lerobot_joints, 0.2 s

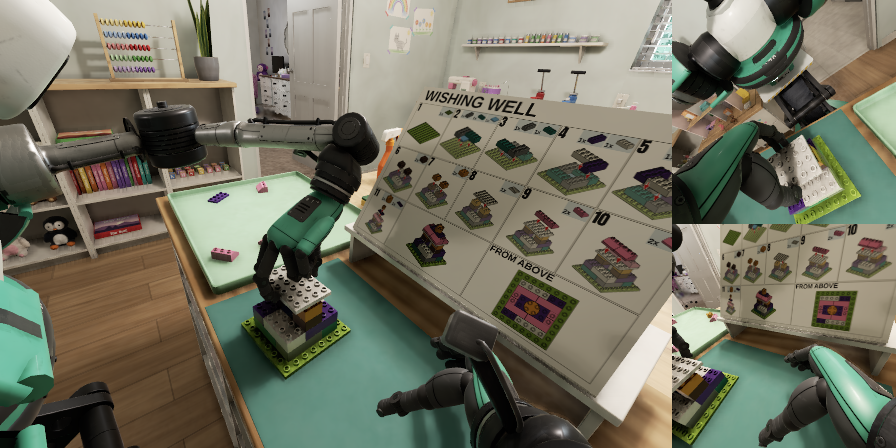R joints 93 108 -84 125 -52 33 -172, 463 -292 63, 0 70 -72, 100 0 0, 96, tips 15 -12 123, 21 106 124, 4 106 125, -13 107 122, -28 104 102. L joints 115 0 -87 69 130 -107 -106, 432 -89 101, -1 -1 -100, 100 -3 -1, 59, tips 15 -10 125, 24 -84 126, 7 -84 126, -10 -42 56, -22 -42 51. Torso joints 103. Camera 222 -382 393, 63 62 -48, 72 -70 4
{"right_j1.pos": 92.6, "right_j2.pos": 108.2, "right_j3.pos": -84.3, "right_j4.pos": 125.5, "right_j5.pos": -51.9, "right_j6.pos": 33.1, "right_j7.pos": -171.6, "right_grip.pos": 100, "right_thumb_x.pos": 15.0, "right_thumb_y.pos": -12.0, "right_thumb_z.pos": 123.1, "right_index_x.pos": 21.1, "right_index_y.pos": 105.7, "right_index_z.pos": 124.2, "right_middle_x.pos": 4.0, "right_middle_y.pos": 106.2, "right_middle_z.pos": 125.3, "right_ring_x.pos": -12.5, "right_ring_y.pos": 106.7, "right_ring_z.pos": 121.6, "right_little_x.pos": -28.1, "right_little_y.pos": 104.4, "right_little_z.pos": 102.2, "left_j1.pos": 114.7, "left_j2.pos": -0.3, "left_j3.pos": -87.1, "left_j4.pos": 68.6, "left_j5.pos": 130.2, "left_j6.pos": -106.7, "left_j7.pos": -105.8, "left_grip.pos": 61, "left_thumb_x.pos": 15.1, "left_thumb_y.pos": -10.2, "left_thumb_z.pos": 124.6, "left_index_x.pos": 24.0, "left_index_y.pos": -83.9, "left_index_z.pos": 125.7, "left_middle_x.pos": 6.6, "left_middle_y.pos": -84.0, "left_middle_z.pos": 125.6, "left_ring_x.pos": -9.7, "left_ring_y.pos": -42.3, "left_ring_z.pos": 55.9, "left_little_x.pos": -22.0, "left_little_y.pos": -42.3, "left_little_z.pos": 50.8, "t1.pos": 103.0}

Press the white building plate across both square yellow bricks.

{"right_j1.pos": 92.6, "right_j2.pos": 108.2, "right_j3.pos": -84.3, "right_j4.pos": 125.4, "right_j5.pos": -51.9, "right_j6.pos": 33.1, "right_j7.pos": -171.6, "right_grip.pos": 100, "right_thumb_x.pos": 14.9, "right_thumb_y.pos": -11.9, "right_thumb_z.pos": 123.1, "right_index_x.pos": 21.1, "right_index_y.pos": 105.6, "right_index_z.pos": 124.3, "right_middle_x.pos": 3.9, "right_middle_y.pos": 106.2, "right_middle_z.pos": 125.3, "right_ring_x.pos": -12.6, "right_ring_y.pos": 106.7, "right_ring_z.pos": 121.6, "right_little_x.pos": -28.2, "right_little_y.pos": 104.3, "right_little_z.pos": 102.2, "left_j1.pos": 114.5, "left_j2.pos": -0.3, "left_j3.pos": -87.1, "left_j4.pos": 68.6, "left_j5.pos": 130.0, "left_j6.pos": -106.5, "left_j7.pos": -106.0, "left_grip.pos": 46, "left_thumb_x.pos": 16.0, "left_thumb_y.pos": -25.3, "left_thumb_z.pos": 123.6, "left_index_x.pos": 23.5, "left_index_y.pos": -76.6, "left_index_z.pos": 125.5, "left_middle_x.pos": 6.3, "left_middle_y.pos": -75.8, "left_middle_z.pos": 124.5, "left_ring_x.pos": -9.8, "left_ring_y.pos": -42.1, "left_ring_z.pos": 56.2, "left_little_x.pos": -21.5, "left_little_y.pos": -41.9, "left_little_z.pos": 51.1, "t1.pos": 103.1}
